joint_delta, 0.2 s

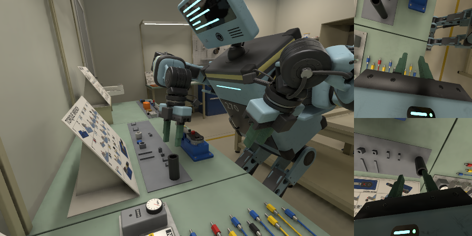R joints 140 -2 -101 90 -83 74 -113, 470 109 121, 20 9 -98, -42 91 0, 48. L joints 113 97 -64 135 124 -83 -49, 315 319 174, 0 -46 -89, -100 0 0, 30. Torso joints 330. Base. Camera 631 651 368, -31 -91 -28, -94 34 -6

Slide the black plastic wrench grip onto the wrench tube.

R490468497459493498491500 L500500500500500500500500 B500500500
